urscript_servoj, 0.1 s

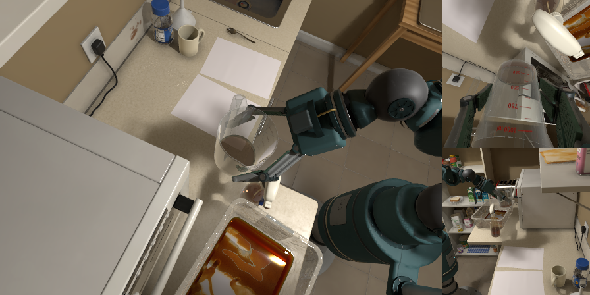R joints -4 -18 117 24 50 -43, 619 136 330, 62 36 -70, -58 81 -10, 115. Torso joints 180. Camera 637 363 858, 4 -38 -93, -91 -39 12
servoj([-0.0692, -0.3166, 2.0463, 0.4237, 0.8706, -0.7445])
rq_move(76)
set_torso([0.180])

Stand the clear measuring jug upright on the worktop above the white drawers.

servoj([-0.0589, -0.2983, 2.0599, 0.4035, 0.8699, -0.7225])
rq_move(91)
